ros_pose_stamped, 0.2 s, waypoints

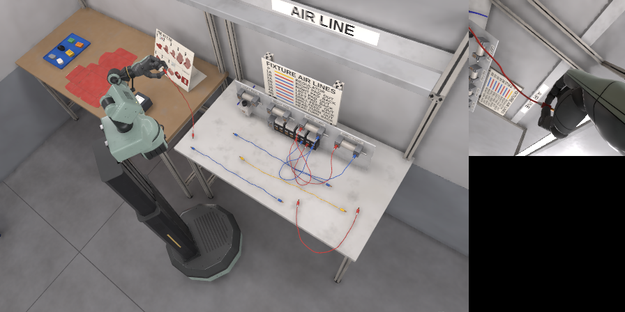R 279 382 651, 69 -73 -1, 73 69 0, 0, tips 24 41 129, 25 66 131, 8 55 76, -13 52 67. Base. Camera 254 -1001 1925, 9 51 -86, 90 -41 -15
pose: {position: {x: 0.2786, y: 0.3824, z: 0.6507}, orientation: {x: 0.282, y: 0.654, z: -0.276, w: 0.645}}
gripper: {position: 0.0000}
thumb: {thumb_x: 0.0236, thumb_y: 0.0414, thumb_z: 0.1287}
index: {index_x: 0.0251, index_y: 0.0660, index_z: 0.1306}
middle: {middle_x: 0.0083, middle_y: 0.0545, middle_z: 0.0756}
ring: {ring_x: -0.0133, ring_y: 0.0523, ring_z: 0.0670}
base: {forward: 0.0000, left: 0.0000, turn_left: 0.000}

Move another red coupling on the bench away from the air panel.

pose: {position: {x: 0.3005, y: 0.3532, z: 0.6391}, orientation: {x: 0.315, y: 0.650, z: -0.299, w: 0.624}}
thumb: {thumb_x: 0.0244, thumb_y: 0.0524, thumb_z: 0.1237}
index: {index_x: 0.0271, index_y: 0.0550, index_z: 0.1236}
middle: {middle_x: 0.0082, middle_y: 0.0540, middle_z: 0.0760}
ring: {ring_x: -0.0133, ring_y: 0.0523, ring_z: 0.0669}
base: {forward: -0.0002, left: 0.0000, turn_left: 0.001}
